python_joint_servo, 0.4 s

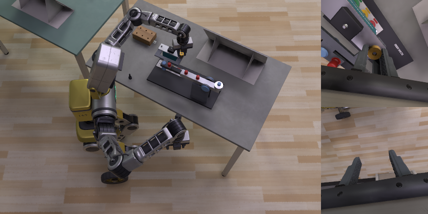R joints 157 52 -128 82 -56 115 -66, 379 -359 430, 0 0 -100, 100 0 0, 59. L joints 115 45 -107 82 -73 93 128, 503 275 232, 0 -1 -100, 100 6 0, 26. Torso joints 359. Base. Camera 276 -843 1826, 4 44 -90, 99 -10 -1
right.servo_j([2.744, 0.912, -2.229, 1.426, -0.976, 1.999, -1.156])
right.gripper.move(0.059)
left.servo_j([2.001, 0.793, -1.876, 1.425, -1.273, 1.622, 2.227])
left.gripper.move(0.026)
torso.move(0.359)
base.move(0.000, 0.000, 0.000)

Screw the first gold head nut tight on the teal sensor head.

right.servo_j([2.744, 0.911, -2.229, 1.423, -0.976, 2.000, -1.157])
left.servo_j([1.973, 0.795, -1.830, 1.425, -1.297, 1.648, 1.343])
left.gripper.move(0.000)
